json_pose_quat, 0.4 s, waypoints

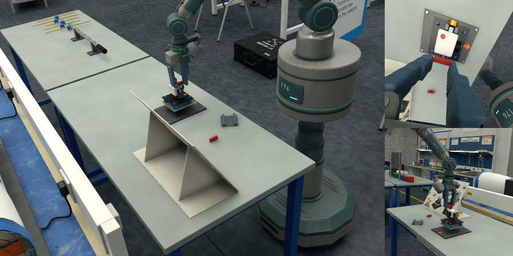R 552 -227 155, -1 0 -100, -100 0 1, 35. Base. Camera 1262 1044 915, -41 -72 -56, -83 55 -9
{"arm": {"position": [0.552, -0.227, 0.155], "rotation": [0.002, 0.706, -0.709, -0.005], "gripper": 0.035}, "base": [0.000, 0.000, 0.000]}

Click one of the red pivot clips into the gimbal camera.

{"arm": {"position": [0.551, -0.226, 0.149], "gripper": 0.026}}
